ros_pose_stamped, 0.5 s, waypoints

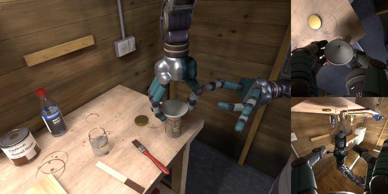R 442 -283 167, 65 76 6, -76 65 0, 109, tips 0 -70 232, 37 163 208, 0 67 235, -37 164 207. L 552 -137 145, 0 0 -100, -65 -76 0, 106, tips 0 66 233, 37 -56 235, 0 -68 235, -37 -58 235. Camera 244 362 604, 56 -60 -56, -76 -65 -7
right_pose: {position: {x: 0.4415, y: -0.2829, z: 0.1666}, orientation: {x: -0.288, y: 0.621, z: 0.305, w: 0.662}}
right_gripper: {position: 0.1087}
right_thumb: {thumb_x: 0.0000, thumb_y: -0.0698, thumb_z: 0.2320}
right_index: {index_x: 0.0368, index_y: 0.1626, index_z: 0.2082}
right_middle: {middle_x: 0.0000, middle_y: 0.0672, middle_z: 0.2345}
right_ring: {ring_x: -0.0368, ring_y: 0.1642, ring_z: 0.2066}
left_pose: {position: {x: 0.5519, y: -0.1374, z: 0.1454}, orientation: {x: -0.939, y: 0.344, z: 0.001, w: 0.001}}
left_gripper: {position: 0.1055}
left_thumb: {thumb_x: 0.0000, thumb_y: 0.0658, thumb_z: 0.2329}
left_index: {index_x: 0.0368, index_y: -0.0555, index_z: 0.2350}
left_middle: {middle_x: 0.0000, middle_y: -0.0680, middle_z: 0.2347}
left_ring: {ring_x: -0.0368, ring_y: -0.0581, ring_z: 0.2348}

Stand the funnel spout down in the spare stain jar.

right_pose: {position: {x: 0.4414, y: -0.2829, z: 0.1666}, orientation: {x: -0.288, y: 0.621, z: 0.305, w: 0.662}}
right_gripper: {position: 0.1099}
right_thumb: {thumb_x: 0.0000, thumb_y: -0.0703, thumb_z: 0.2320}
right_index: {index_x: 0.0369, index_y: 0.1641, index_z: 0.2070}
right_middle: {middle_x: 0.0000, middle_y: 0.0676, middle_z: 0.2345}
right_ring: {ring_x: -0.0369, ring_y: 0.1641, ring_z: 0.2066}
left_pose: {position: {x: 0.5518, y: -0.1373, z: 0.1418}, orientation: {x: -0.939, y: 0.344, z: 0.001, w: 0.001}}
left_gripper: {position: 0.0861}
left_thumb: {thumb_x: 0.0000, thumb_y: 0.0609, thumb_z: 0.2327}
left_index: {index_x: 0.0369, index_y: -0.0536, index_z: 0.2348}
left_middle: {middle_x: 0.0000, middle_y: -0.0641, middle_z: 0.2345}
left_ring: {ring_x: -0.0369, ring_y: -0.0555, ring_z: 0.2347}
